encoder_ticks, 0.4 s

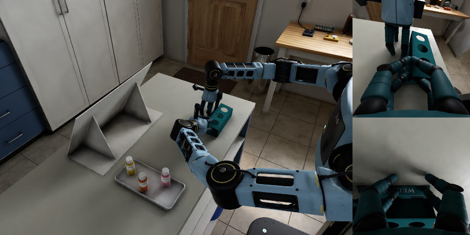R joints 63 35 -63 75 -114 95 -53, 555 -224 17, 0 0 -100, -5 -100 0, 54, tips 19 -35 131, 19 35 131, -19 35 131, -19 -35 131. L joints 70 14 -88 59 139 -50 15, 525 -110 51, -11 -88 -46, -99 6 13, 0, tips 19 3 131, 19 -6 131, -19 -8 131, -19 4 129. Torso joints 682. Base. Camera 269 654 757, 36 -67 -65, -89 -46 -1
2768,2446,1334,2902,754,3126,1446,54,19,-35,131,19,35,131,-19,35,131,-19,-35,131,2841,2210,1046,2716,3634,1477,2213,0,19,3,131,19,-6,131,-19,-8,131,-19,4,129,682,0,0,2048

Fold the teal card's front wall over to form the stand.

2755,2449,1331,2899,749,3106,1441,54,19,-35,131,19,35,131,-19,34,133,-19,-34,133,2838,2183,1048,2663,3644,1441,2220,0,19,-20,115,19,28,105,-19,26,106,-19,-26,107,681,0,0,2048
